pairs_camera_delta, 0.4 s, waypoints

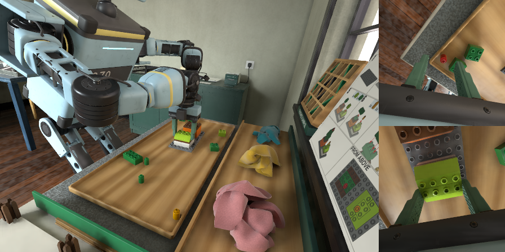R -22 33 728, -6 91 40, 94 19 -28, 63. L 2 -129 1019, -7 92 39, 8 40 -92, 44. Base. Camera 373, 7 -92 -39

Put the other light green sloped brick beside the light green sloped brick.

R: rotation rx=-0.7 ry=-0.1 rz=+0.3 grip=-10 | L: position x=+1 y=+0 z=+0 rotation rx=+0.0 ry=+0.0 rz=+0.1 | base forward=-1 left=+0 turn_left=+0.0
